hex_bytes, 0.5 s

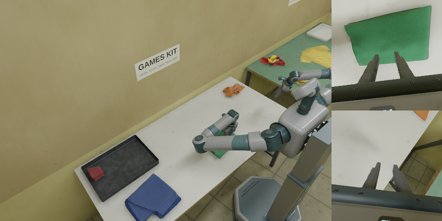R 886 1455 1641, -21 94 27, 39 -17 90, 38. L 387 1542 1228, -8 100 -6, 78 10 61, 46. Base. Camera 1625, -4 70 72, 100 6 0

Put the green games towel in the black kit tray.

800800800800800800B4A90BB957EB8DF7FB7FFA39800800800
